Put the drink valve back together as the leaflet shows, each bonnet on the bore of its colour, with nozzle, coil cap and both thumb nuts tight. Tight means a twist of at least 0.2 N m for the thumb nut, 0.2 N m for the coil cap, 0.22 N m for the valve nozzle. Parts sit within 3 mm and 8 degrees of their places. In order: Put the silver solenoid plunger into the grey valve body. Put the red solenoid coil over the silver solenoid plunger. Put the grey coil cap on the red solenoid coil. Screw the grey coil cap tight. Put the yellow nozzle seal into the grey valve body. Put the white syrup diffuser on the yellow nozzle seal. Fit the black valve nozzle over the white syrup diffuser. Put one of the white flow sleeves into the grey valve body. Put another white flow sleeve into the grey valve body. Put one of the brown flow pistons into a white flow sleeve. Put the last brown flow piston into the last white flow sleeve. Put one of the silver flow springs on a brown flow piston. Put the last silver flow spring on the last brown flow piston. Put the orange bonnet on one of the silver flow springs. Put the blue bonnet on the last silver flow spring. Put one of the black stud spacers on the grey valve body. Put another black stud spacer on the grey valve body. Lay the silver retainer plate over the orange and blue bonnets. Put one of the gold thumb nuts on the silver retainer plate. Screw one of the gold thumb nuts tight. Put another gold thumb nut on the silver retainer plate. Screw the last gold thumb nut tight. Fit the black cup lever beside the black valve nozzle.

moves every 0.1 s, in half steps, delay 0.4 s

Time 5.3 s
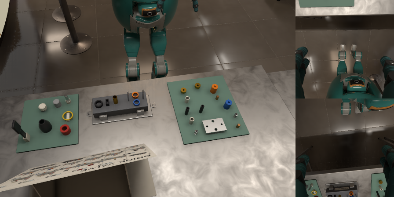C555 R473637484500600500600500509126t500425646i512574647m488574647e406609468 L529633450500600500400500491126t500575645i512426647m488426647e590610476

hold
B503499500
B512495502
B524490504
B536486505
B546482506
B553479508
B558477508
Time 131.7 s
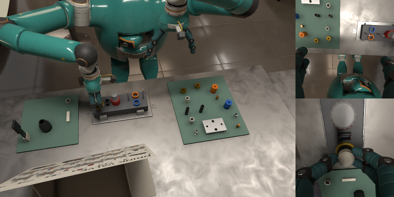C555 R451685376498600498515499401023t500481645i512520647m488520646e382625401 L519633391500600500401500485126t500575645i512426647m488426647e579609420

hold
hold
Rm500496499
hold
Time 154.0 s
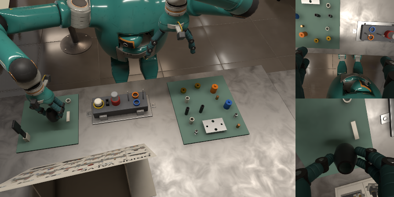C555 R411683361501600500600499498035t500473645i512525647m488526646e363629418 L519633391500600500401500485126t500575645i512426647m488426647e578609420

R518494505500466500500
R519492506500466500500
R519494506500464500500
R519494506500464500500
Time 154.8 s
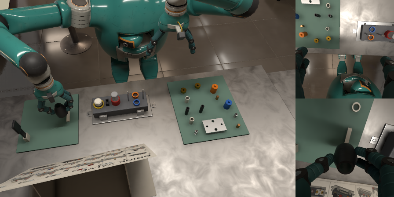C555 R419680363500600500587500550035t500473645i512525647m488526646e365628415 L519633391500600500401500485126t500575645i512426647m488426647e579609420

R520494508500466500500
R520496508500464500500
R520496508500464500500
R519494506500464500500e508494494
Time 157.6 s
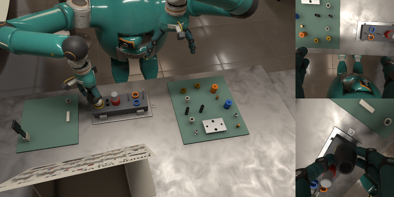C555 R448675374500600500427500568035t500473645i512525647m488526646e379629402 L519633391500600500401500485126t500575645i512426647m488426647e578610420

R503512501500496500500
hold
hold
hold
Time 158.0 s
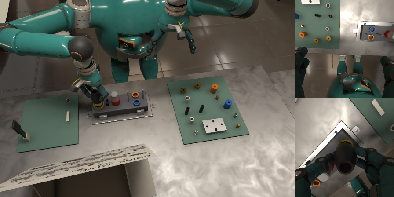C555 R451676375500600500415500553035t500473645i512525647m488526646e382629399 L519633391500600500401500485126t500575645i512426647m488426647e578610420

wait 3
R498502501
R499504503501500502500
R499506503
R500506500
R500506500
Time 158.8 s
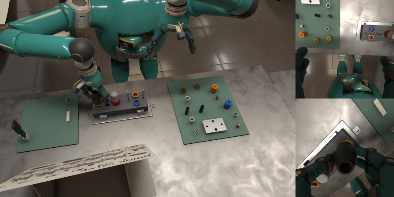C555 R451677375500600500415500553035t500473645i512525647m488526646e382629400 L519633391500600500401500485126t500575645i512426647m488426647e578610420

R500506500
R500508500
R500508500
R500506500
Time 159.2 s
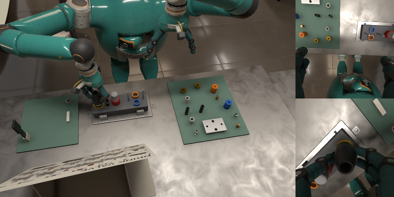C555 R451678375499600501415499553035t500473645i512525647m488526646e382630399 L519633391500600500401500485126t500575645i512426647m488426647e578610420

R500506500
R498506501
R500506500
R500506500
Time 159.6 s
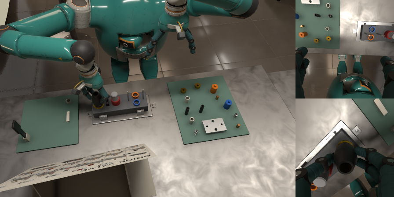C555 R451680375499600501415499553035t500473645i512525647m488526646e382631399 L519633391500600500401500485126t500575645i512426647m488426647e578610420

R500506500
R500506500
R500506500
R500506500
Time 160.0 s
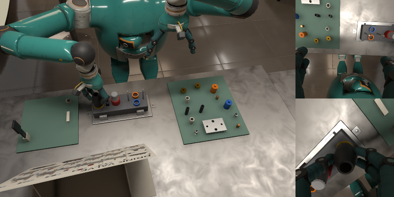C555 R451681375499600501415499553035t500473645i512525647m488526646e381631399 L519633391500600500401500485126t500575645i512426647m488426647e578610420

R500506500
R500508500
hold
R500500500
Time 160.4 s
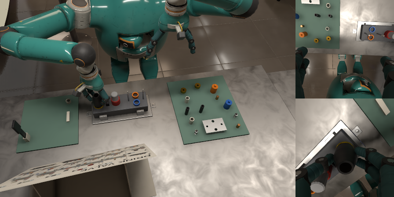C555 R451682375500600500415499553035t500473645i512525647m488526646e381632399 L519633391500600500401500485126t500575645i512426647m488426647e578610420

hold
R500500500
hold
hold
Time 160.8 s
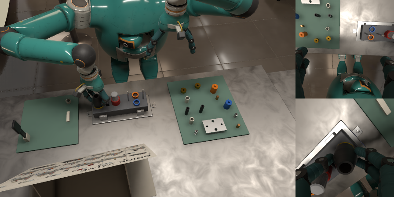C555 R451683375499600500415499553035t500473645i512525647m488526646e381632399 L519633391500600500401500485126t500575645i512426647m488426647e578610420

hold
hold
R501500502
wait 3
R500500500500504500500t500511498i500491498m500493499
R500502500500522500500t500514496i500489497m500491498
R498502501500538500500
R498504501500544500500m500490498
R500504500501546502500
R500502500501546502500
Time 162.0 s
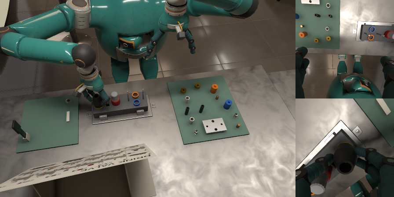C555 R451683375499600500417499555035t500473646i512525647m488526646e381632399 L519633391500600500401500485126t500575645i512426647m488426647e578610420

R498502501500546500500
R498502501500548500500
R498502501500548500500
R500502500500546500500
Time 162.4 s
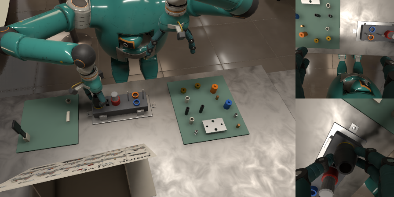C555 R451683375499600501439499579035t500474645i512525646m488526646e382632399 L519633391500600500401500485126t500575645i512426647m488426647e578610420

R500502500500546500500
R498502501500546500500
R498502501500546500500
R498502501500546500500
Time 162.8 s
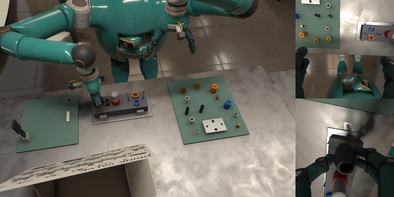C555 R451683375500600501471499596035t500473645i512525646m488526646e381632399 L519633391500600500401500485126t500575645i512426647m488426647e578610420

R497502499500546500500
R497502499500544500500
R497502499500546500500
R497502499500546500500
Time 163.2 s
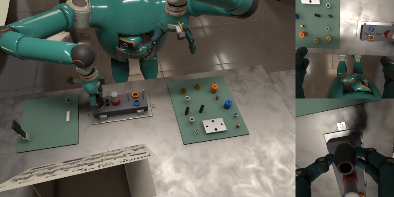C555 R451683375500600501505499600035t500474645i512525646m488526646e381631400 L519633391500600500401500485126t500575645i512426647m488426647e578610420

R497502499500546500500
R497502499500546500500
R497502499500546500500
R497502499500546500500
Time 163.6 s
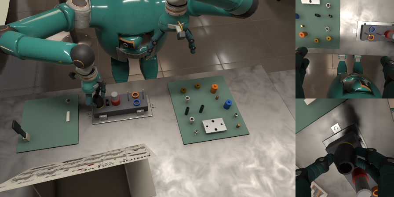C555 R451683375501600501538499592035t500474645i512525647m488526647e380631400 L519633391500600500401500485126t500575645i512426647m488426647e578610420

R497502499500546500500
R497502499500546500500
R497502499500546500500
R497502499500546500500
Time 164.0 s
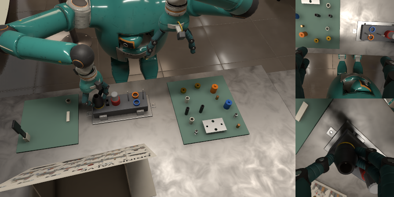C555 R451683375501600501567499574035t500474645i512525647m488526647e380631400 L519633391500600500401500485126t500575645i512426647m488426647e578610420

R497502499500546500500
R497502499500546500500
R497502499501546502500
R497502499501546502500
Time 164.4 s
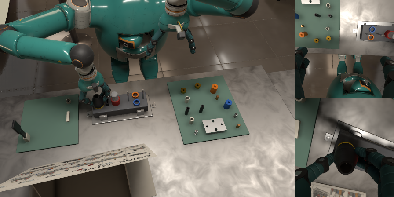C555 R451683375501600500586499551035t500474645i512525647m488526647e380631401 L519633391500600500401500485126t500575645i512426647m488426647e578610420

R497502499500546500500
R497502499500546500500
R497502499500546500500
R498502501500546500500
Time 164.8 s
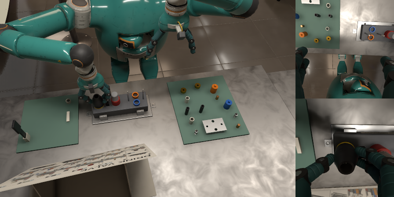C555 R451683375501600500598499519035t500474645i512525647m488526647e380630401 L519633391500600500401500485126t500575645i512426647m488426647e578610420

R498502501500548500500
R497502499501548502500
R497502499501546502500
R496502502500546500500
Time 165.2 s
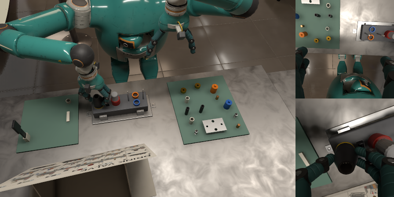C555 R451683376502600500598498480035t500474645i512525647m488526647e380630401 L519633391500600500401500485126t500575645i512426647m488426647e578610420

R496502502500546500500
R497502499501546502500
R497502499501546502500t500512497i500487497m500488497
R498502501500546500500
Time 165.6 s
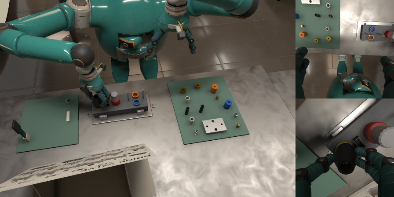C555 R451683376501600500585499447035t500474645i512525647m488526647e380630401 L519633391500600500401500485126t500575645i512426647m488426647e578610420

R496502500500544500500
R497500499500484500500
Ri500490497
hold
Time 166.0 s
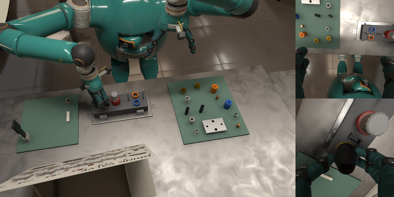C555 R451684376501600499563499422034t500474645i512525647m488527647e380629401 L519633391500600500401500485126t500575645i512426647m488426647e578610420

hold
hold
R496500497501502502500t500515495i500487496m500486496
R497500499501506502500t500520493i500484495m500482495
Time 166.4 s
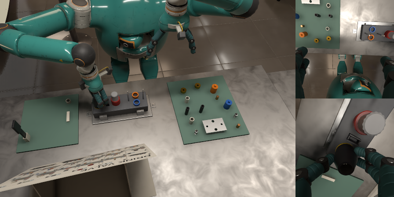C555 R451684376501600499564499424035t500474645i512525647m488527647e380630401 L519633391500600500401500485126t500575645i512426647m488426647e578610420

R497500499500506500500t500521492i500483494m500482494
R496500497500504500500m500481494
hold
hold
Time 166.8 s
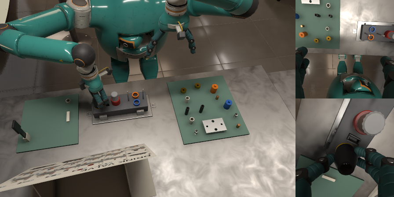C555 R452684376501600500562499422034t500474645i512524646m488526647e380630400 L519633391500600500401500485126t500575645i512426647m488426647e578610420

Ri500484495
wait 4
R497500499498504501500
R497500499498506501500
R496500497500506500500
R496500497500506500500
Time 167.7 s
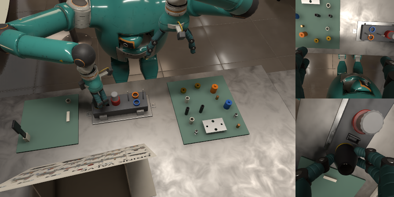C555 R452684376501600500561499421034t500474645i512524646m488526647e380630400 L519633391500600500401500485126t500575645i512426647m488426647e578610420

R496500497500508500500
R496500497500506500500
R496500497500504500500
hold
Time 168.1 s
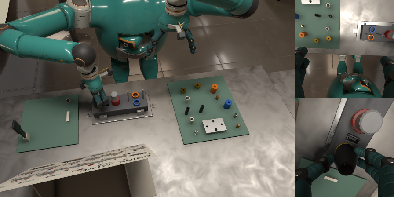C555 R452684376501600499558499418034t500474645i512524646m488526647e380630400 L519633391500600500401500485126t500575645i512426647m488426647e578610420

hold
hold
hold
hold
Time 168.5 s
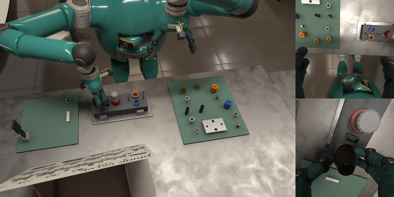C555 R452684376501600499555499417034t500474645i512524646m488527647e380630400 L519633391500600500401500485126t500575645i512426647m488426647e578610420

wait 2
R496500497500504500500
R496500497500506500500
R495500498500506500500
R495500498498508501500
R496500497499508503500
R496500497501508502500
hold
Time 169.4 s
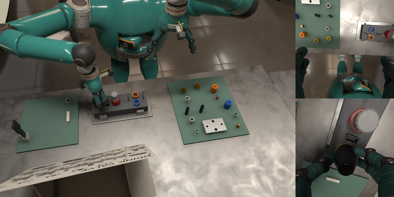C555 R452684376501600500553499415034t500475645i512523646m488527647e380630400 L519633391500600500401500485126t500575645i512426647m488426647e578610420

hold
hold
hold
hold
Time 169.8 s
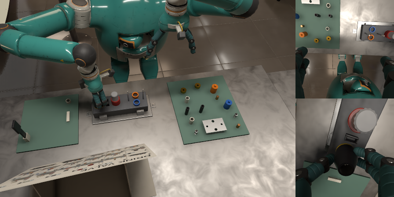C555 R452684376501600500550499414033t500475645i512523646m488527647e381630400 L519633391500600500401500485126t500575645i512426647m488426647e578610420

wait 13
R500500500500500500500
hold
Ri500486496m500480493
hold
R500500500500500500500
hold
hold
hold
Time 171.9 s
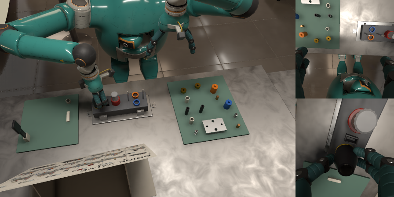C555 R452684376501600500551499414033t500475645i512523646m488527646e381630400 L519633391500600500401500485126t500575645i512426647m488426647e578610420

Rt500519493i500487496m500481494 Lt500499500i500501500m500501500
Rt500510498i500494499m500491498 Lt500491500i500509500m500509500
Rt500499500i500501500m500500501 Lt500488500i500512500m500512500
Rt500498500i500502500m500501500 Lt500489500i500511500m500511500
Rt500497500i500503500m500502500 Lt500492500i500511500m500511500
Rt500497500i500504500m500503500 Lt500494500i500511500m500511500
Rt500495500i500506500m500505500 Lt500494500i500511500m500511500
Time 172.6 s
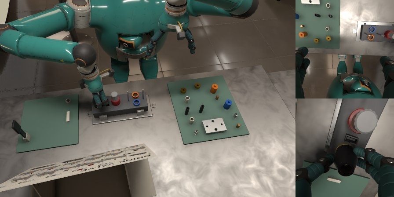C555 R452684376501600500552499414034t500474645i512523646m488527646e381630400 L519633391500600500401500485126t500572646i512429647m488429647e578610420

Lt500494500i500511500m500511500
Ri500504500m500501500 Lt500493500i500511500m500511500
Lt500492500i500511500m500511500
Lt500492500i500511500m500511500
